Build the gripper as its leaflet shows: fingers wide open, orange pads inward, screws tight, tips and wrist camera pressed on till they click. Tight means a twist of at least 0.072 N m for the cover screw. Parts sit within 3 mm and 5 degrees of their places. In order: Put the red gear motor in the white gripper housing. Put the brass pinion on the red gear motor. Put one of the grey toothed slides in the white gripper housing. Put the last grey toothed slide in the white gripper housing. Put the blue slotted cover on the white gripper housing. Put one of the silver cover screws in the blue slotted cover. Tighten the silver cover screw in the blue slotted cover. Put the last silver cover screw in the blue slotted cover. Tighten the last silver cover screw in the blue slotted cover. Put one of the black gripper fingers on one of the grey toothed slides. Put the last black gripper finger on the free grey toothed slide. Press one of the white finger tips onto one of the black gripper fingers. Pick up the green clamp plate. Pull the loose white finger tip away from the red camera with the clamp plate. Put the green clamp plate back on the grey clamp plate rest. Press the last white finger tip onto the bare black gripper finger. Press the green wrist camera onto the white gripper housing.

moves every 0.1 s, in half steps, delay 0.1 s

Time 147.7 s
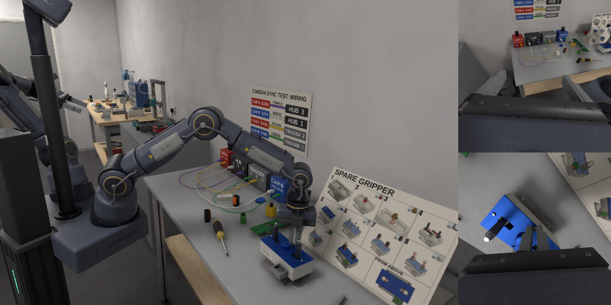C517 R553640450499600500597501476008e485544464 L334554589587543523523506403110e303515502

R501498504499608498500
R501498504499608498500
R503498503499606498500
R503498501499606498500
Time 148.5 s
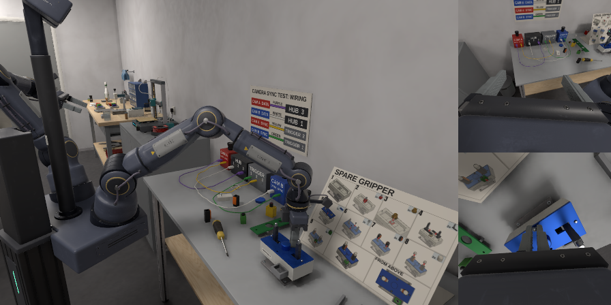C517 R552640450499600500496500400008e487546473 L334554589587543523523506403110e303515502

hold
hold
R498498501500500500500
hold
hold
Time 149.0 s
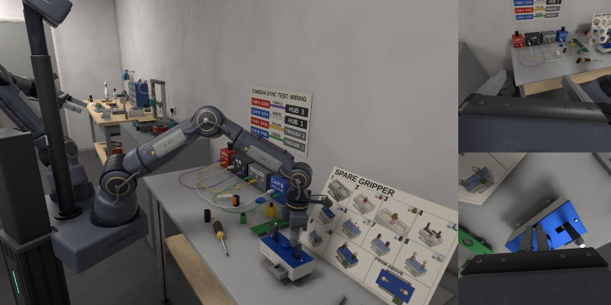C517 R552640450499600500494500400008e487546473 L334554589587543523523506403110e303515502

hold
R500498500500500500514
R500498500500500500507
hold
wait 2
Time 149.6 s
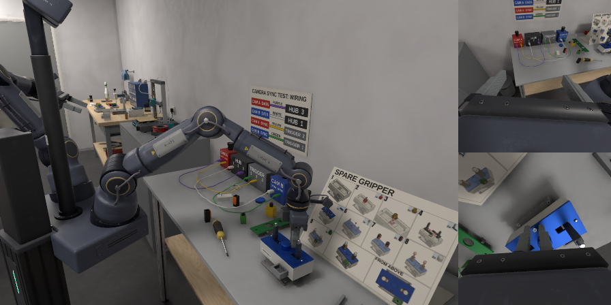C517 R553639450498600500494500400015e487546473 L334554589587544523523506403110e303515502

R497484499499486498500
R500464500499470498500
R501464502501442497500
R500482500502414499500
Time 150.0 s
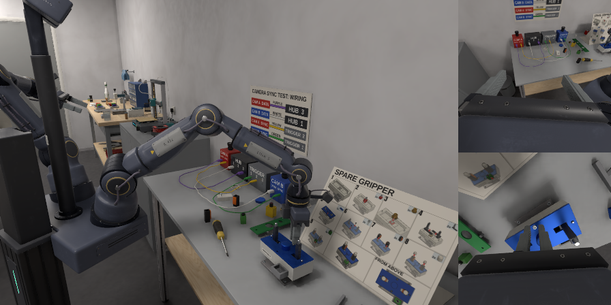C517 R553635450499600499509499400015e486544472 L334554589587544523523506403110e303515502

R497496499500396500500
R497500499500392500500
R498498501500392500500
R497498499501392502500
